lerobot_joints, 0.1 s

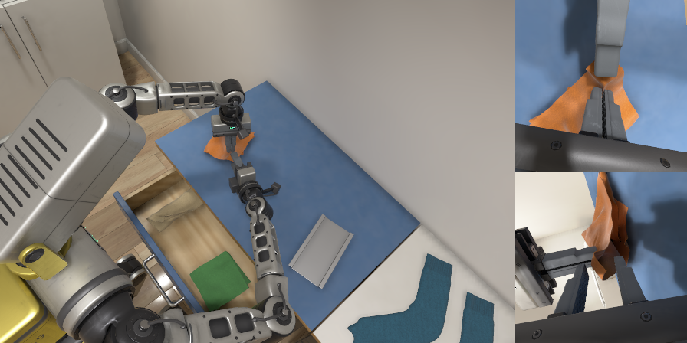R joints 55 32 -76 84 -57 15 26, 555 19 869, 44 86 -26, -12 -23 -97, 33. L joints 87 5 -95 38 -78 85 -95, 579 62 872, -10 -14 -98, -81 59 0, 2. Torso joints 368. Base. Camera 96 -361 1789, 45 28 -85, 67 -73 11
{"right_j1.pos": 54.9, "right_j2.pos": 32.2, "right_j3.pos": -75.5, "right_j4.pos": 83.7, "right_j5.pos": -57.5, "right_j6.pos": 14.5, "right_j7.pos": 26.2, "right_grip.pos": 30, "left_j1.pos": 87.0, "left_j2.pos": 5.1, "left_j3.pos": -94.9, "left_j4.pos": 37.7, "left_j5.pos": -77.8, "left_j6.pos": 85.2, "left_j7.pos": -94.6, "left_grip.pos": 2, "t1.pos": 368.5, "forward.pos": 0.0, "left.pos": 0.0, "turn_left.pos": 0.0}

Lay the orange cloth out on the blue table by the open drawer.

{"right_j1.pos": 55.2, "right_j2.pos": 30.8, "right_j3.pos": -75.7, "right_j4.pos": 82.2, "right_j5.pos": -57.5, "right_j6.pos": 14.6, "right_j7.pos": 26.1, "right_grip.pos": 30, "left_j1.pos": 87.0, "left_j2.pos": 5.1, "left_j3.pos": -94.9, "left_j4.pos": 37.6, "left_j5.pos": -77.8, "left_j6.pos": 85.2, "left_j7.pos": -94.6, "left_grip.pos": 0, "t1.pos": 368.5, "forward.pos": 0.2, "left.pos": 0.0, "turn_left.pos": 0.0}
